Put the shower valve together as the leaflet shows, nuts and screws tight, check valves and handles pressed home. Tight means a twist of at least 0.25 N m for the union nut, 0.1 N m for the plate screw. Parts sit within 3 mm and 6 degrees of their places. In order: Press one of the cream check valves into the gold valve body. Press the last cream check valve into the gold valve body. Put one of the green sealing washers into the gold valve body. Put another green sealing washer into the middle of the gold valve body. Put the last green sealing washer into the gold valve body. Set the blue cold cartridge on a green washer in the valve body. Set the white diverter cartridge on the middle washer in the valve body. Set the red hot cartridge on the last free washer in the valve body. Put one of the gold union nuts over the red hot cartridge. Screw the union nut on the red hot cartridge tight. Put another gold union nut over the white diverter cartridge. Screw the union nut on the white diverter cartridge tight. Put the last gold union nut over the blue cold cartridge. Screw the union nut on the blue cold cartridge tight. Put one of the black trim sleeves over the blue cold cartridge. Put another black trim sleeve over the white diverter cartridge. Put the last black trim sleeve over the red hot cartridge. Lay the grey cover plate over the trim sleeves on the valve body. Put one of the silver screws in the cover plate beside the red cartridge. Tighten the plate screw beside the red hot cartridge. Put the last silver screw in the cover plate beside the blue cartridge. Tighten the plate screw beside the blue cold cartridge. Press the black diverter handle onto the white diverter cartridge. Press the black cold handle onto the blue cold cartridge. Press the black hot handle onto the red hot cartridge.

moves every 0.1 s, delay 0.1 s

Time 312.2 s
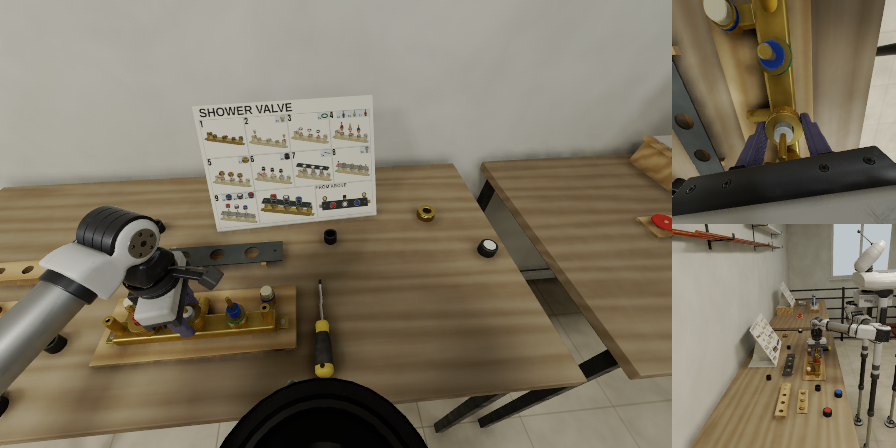C546 R432623314500600501513501401045e411573226 E494547

R500500500500543501500
R500500500500543501500
R500500500500543500500
R500500500499543500500
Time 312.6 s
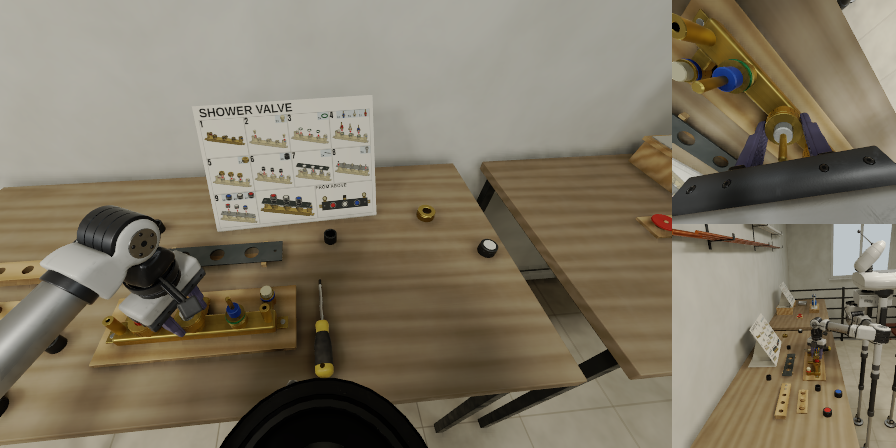C546 R433623314500600501455501411045e411574226 E494547

R500500500499543500500
R500500500500543500500
R500500500500534500500
R500500500500518500500
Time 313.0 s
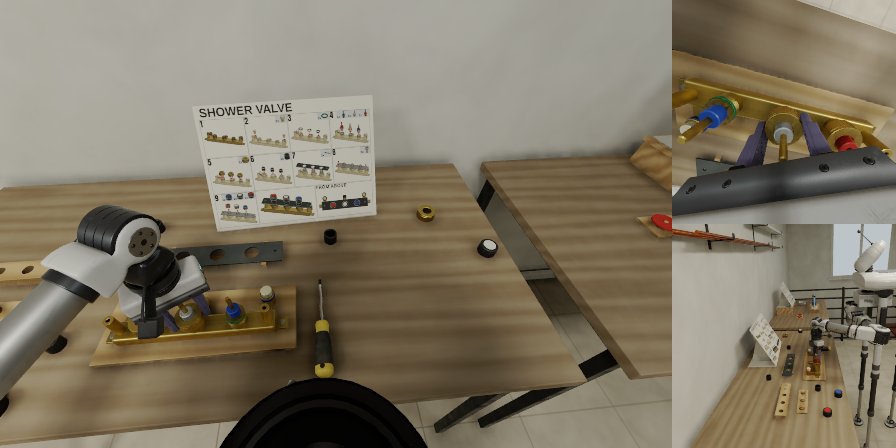C546 R433623314501600500412501452045e411575227 E494547

hold
hold
R500500500500500500524
hold
hold
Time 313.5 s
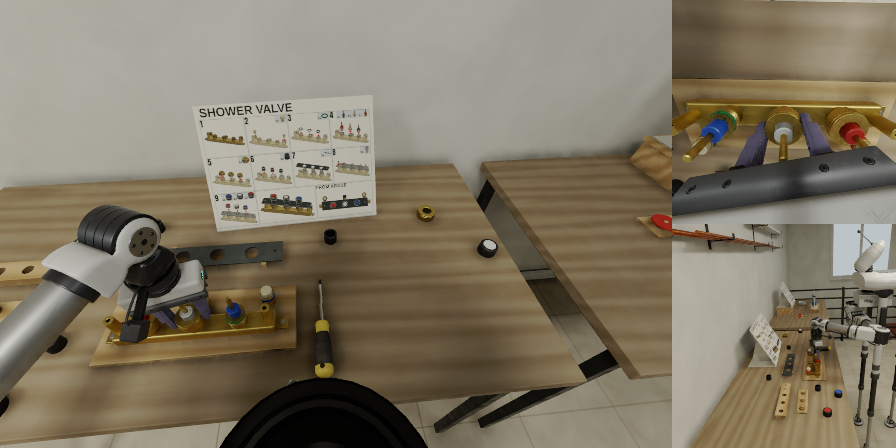C546 R433623314501600500406501467045e410575227 E494547

hold
hold
hold
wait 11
R500500500500493500500
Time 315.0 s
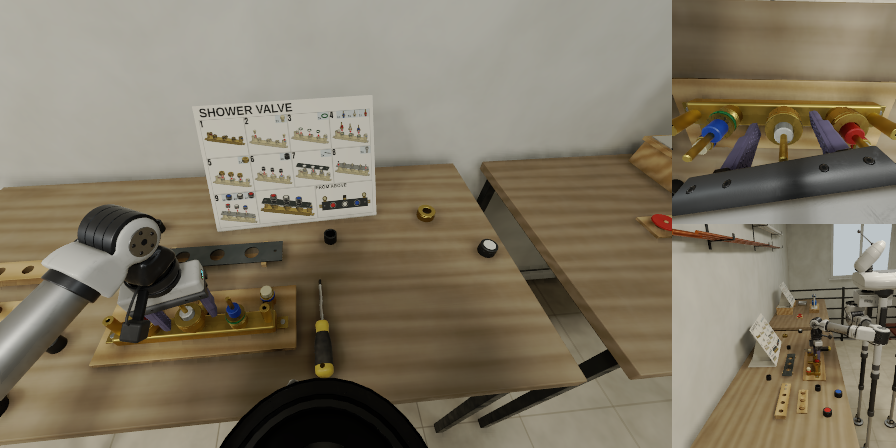C546 R433623314501600500406501466069e410575227 E494547

R500500500500481500500
R500500500500471500500
R500500500500467500500
R500500499500467500500
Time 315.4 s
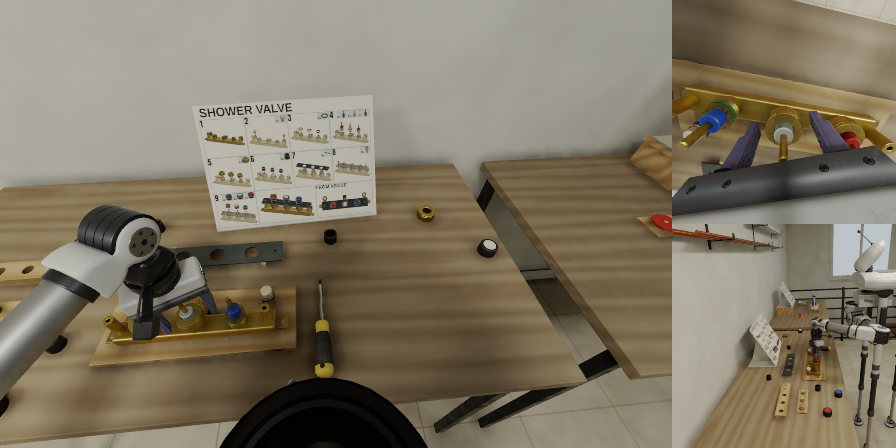C546 R433623314500600500416501446069e411574227 E494547

R500500499500467500500
R501500500500467500500
R501500500500467500500
R501500500500467500500
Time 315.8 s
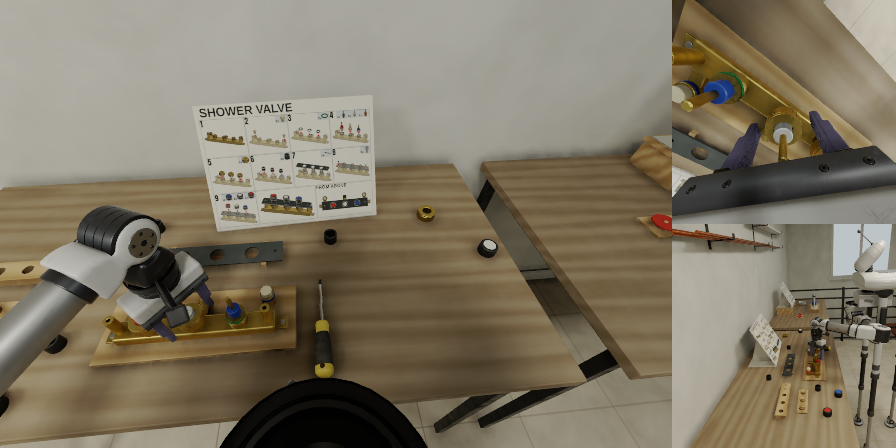C546 R433623314500600500449500414069e411573226 E494547

R500500500500466500500
R499500501500466500500
R499500501500467500500
R500500500500467500500
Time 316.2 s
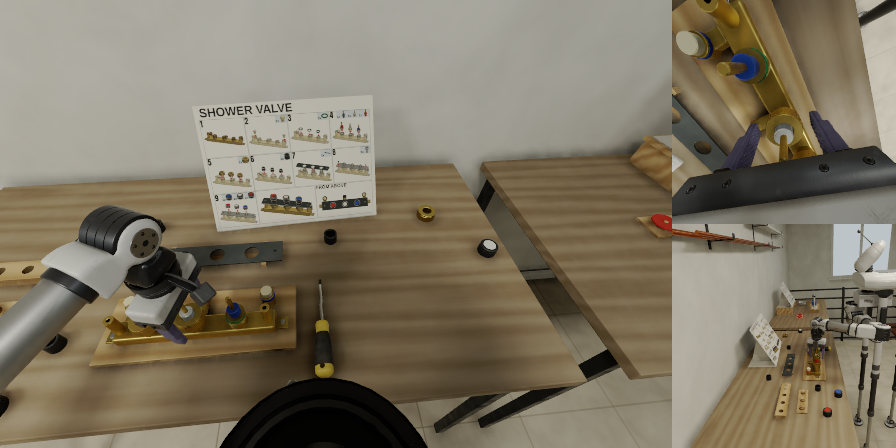C546 R433623314500600500493500400069e411571226 E494547

R500500499501467500500
R500500499501467500500
R499500500500467500500
R500500500500467500500
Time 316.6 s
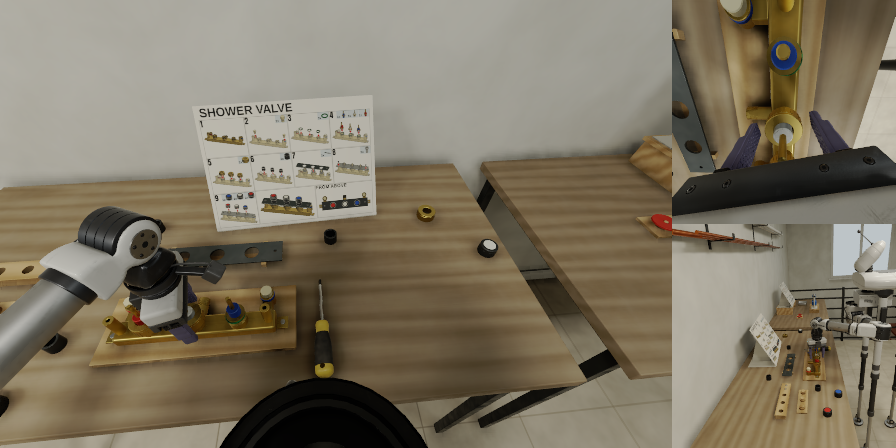C546 R433623314500600501538501408069e411569225 E494547

R500500500500467500500
R500500500500467500500
R500500501500467500500
R500500501500467500500
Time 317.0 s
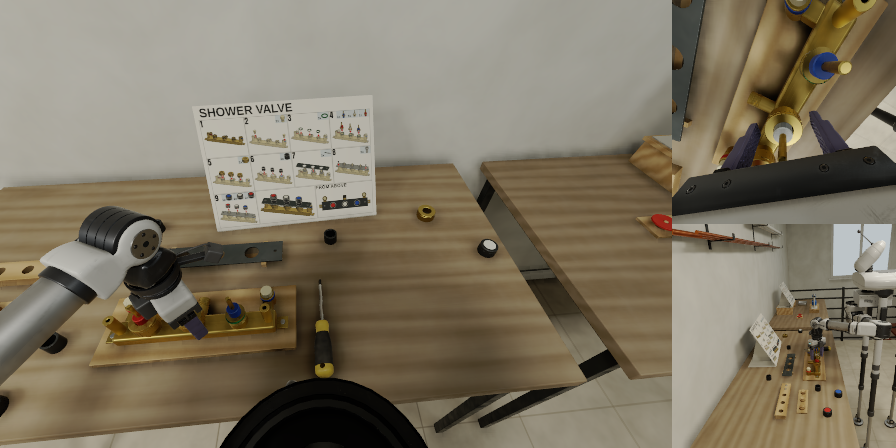C546 R432623314499600501576501435069e411567226 E494547

R500500500500467500500
R500500500500466500500
R500500500500466500500
R500500500501467500500
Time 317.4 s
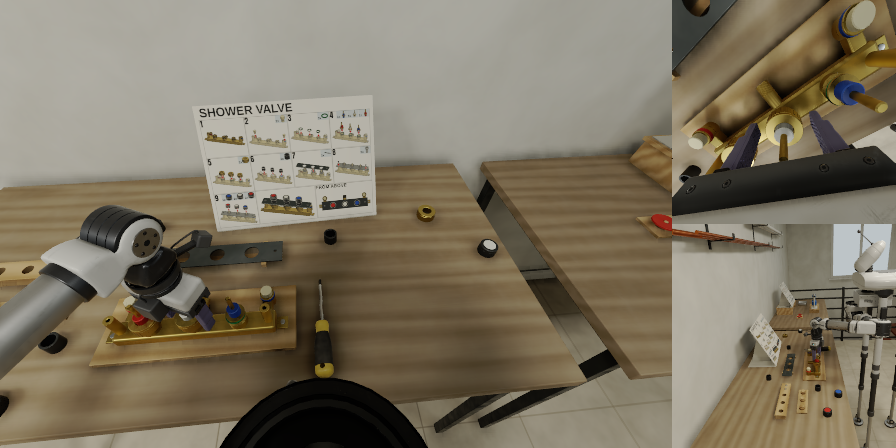C546 R432623314499600500597501476069e411564226 E494547

R500500499501467500500
R500500499500467500500
R500500500500474500500
R500500500500486500500
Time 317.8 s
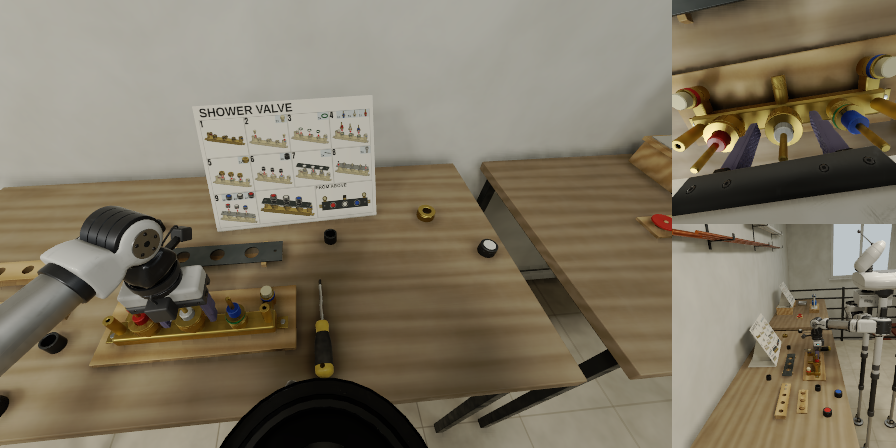C546 R432623314499600500598501522069e412562226 E494547

hold
hold
hold
R500500501
hold
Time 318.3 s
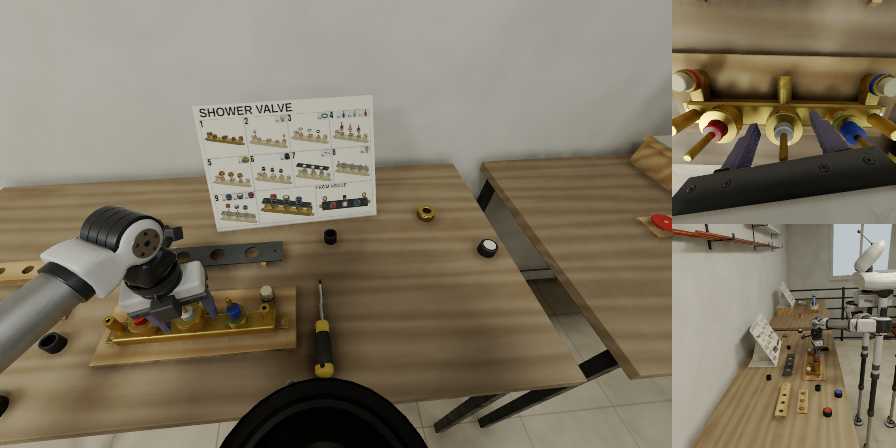C546 R432623314499600500594501534069e412561226 E494547

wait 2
R500500500500500500460
R500500500500500500460
R500500500500500500460
hold
R500500500500500500460
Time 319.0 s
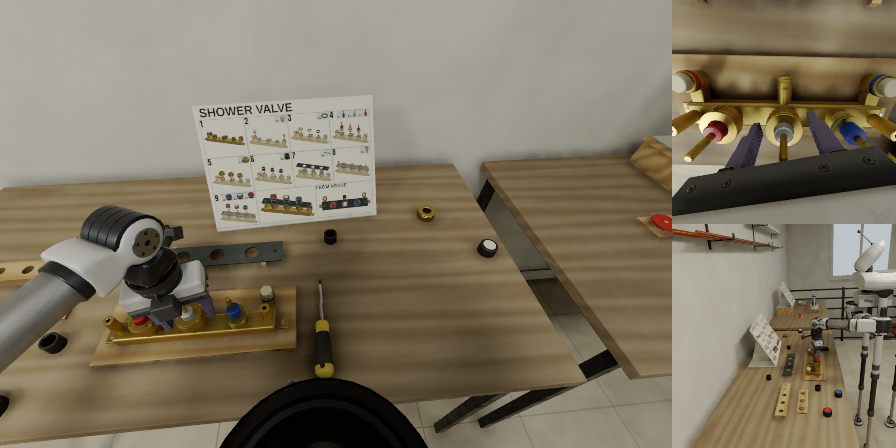C546 R432623314499600500594501534062e412561226 E494547

R500500500500500500460
R500500500500500500490
R500500500500500500490
R500500500500500500490
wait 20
R500500500500509500500
R500500500500525500500
